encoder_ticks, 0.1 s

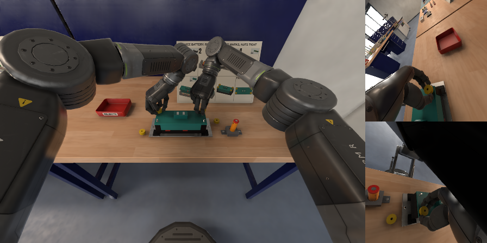R joints 107 8 -90 36 128 -113 -111, 565 -84 83, 0 0 -100, -84 54 0, 21, tips 15 28 124, 25 64 126, 5 64 126, -10 43 56, -22 42 51. L joints 124 0 -122 57 113 -113 155, 561 101 83, 0 0 -100, 33 -94 0, 20, tips 16 -28 124, 24 -65 125, 5 -62 125, -10 -43 56, -22 -42 51. Torso joints 180. Base. Head 0 36. Camera 167 1 413, 70 0 -71, 0 -100 0
3266,2142,1029,2454,3501,764,787,21,15,28,124,25,64,126,5,64,126,-10,43,56,-22,42,51,3456,2044,660,2701,3328,764,3807,20,16,-28,124,24,-65,125,5,-62,125,-10,-43,56,-22,-42,51,180,0,0,2048,2049,2453

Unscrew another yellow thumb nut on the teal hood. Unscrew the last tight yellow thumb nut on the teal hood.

3269,2281,1029,2670,3537,983,1096,25,15,25,124,24,68,126,5,68,126,-10,43,56,-21,41,52,3508,2098,664,2881,3220,879,3638,25,15,-25,124,24,-68,125,5,-67,125,-11,-42,56,-21,-41,52,181,0,0,2048,2049,2453
